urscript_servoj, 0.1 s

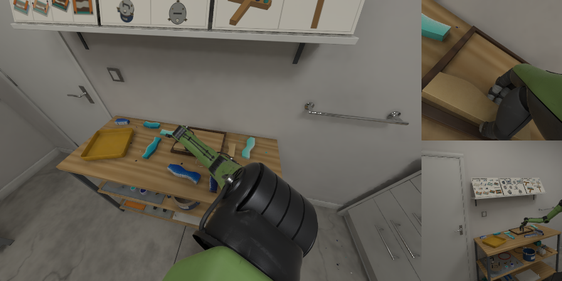R joints 24 31 67 -80 65, 528 -493 875, -2 10 -99, 25 -96 -10, 33, tips 15 22 124, 24 69 125, 6 69 125, -11 43 55. Torso joints 798. Base. Head -57 46. Camera 94 -68 1554, 38 -59 -72, -84 -54 0
servoj([0.4164, 0.5401, 1.1716, -1.3973, 1.1403])
rq_move(168)
set_thumb([0.015, 0.022, 0.124])
set_index([0.024, 0.069, 0.125])
set_middle([0.006, 0.069, 0.125])
set_ring([-0.011, 0.043, 0.055])
set_torso([0.798])
set_base([0.000, 0.000, 0.0000])
set_head([-0.9996, 0.8006])

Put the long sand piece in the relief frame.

servoj([0.4162, 0.5380, 1.1711, -1.3959, 1.1406])
rq_move(208)
set_thumb([0.017, 0.049, 0.116])
set_index([0.022, 0.056, 0.121])
set_middle([0.005, 0.056, 0.120])
set_base([0.000, 0.000, 0.0001])
